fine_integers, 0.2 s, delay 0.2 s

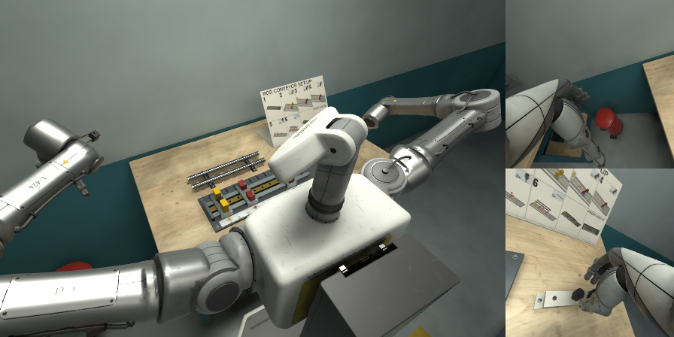R 520 -610 92, 0 0 -100, 91 -42 0, 37, tips 14 24 134, 26 77 135, 7 77 135, -11 43 71. L 526 511 299, 0 0 -100, -82 -57 0, 104, tips 9 10 133, 25 -112 135, 7 -113 135, -11 -113 131. Base. Camera -172 264 815, 67 -33 -66, -44 -90 -1
51998,-60989,9236,26496,16844,-37,3665,1421,2413,13427,2582,7693,13499,670,7704,13539,-1071,4334,7095,52561,51106,29945,-27829,14518,-9,10370,876,996,13308,2490,-11244,13485,651,-11258,13531,-1135,-11325,13128,0,0,0

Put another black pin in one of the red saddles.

51989,-60835,8828,26495,16845,-36,3658,1453,2432,13343,2584,7654,13501,668,7740,13537,-1072,4318,7098,52549,51110,29949,-27835,14522,-20,10370,877,990,13309,2491,-11246,13485,652,-11255,13531,-1135,-11325,13128,0,3,4
